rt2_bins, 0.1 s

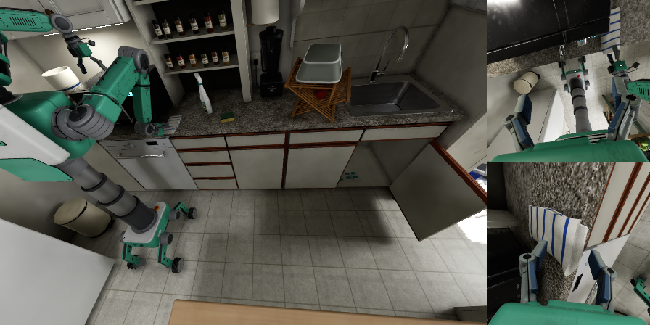R 435 -248 897, 74 0 -68, -68 0 -74, 69. L 474 -3 1290, 0 0 -100, 0 -100 0, 116. Base. Camera -467 -941 1581, 65 14 -75, 8 -99 -12

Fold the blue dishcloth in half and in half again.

0 130 128 125 129 125 128 103 128 128 128 128 128 128 0 128 128 128
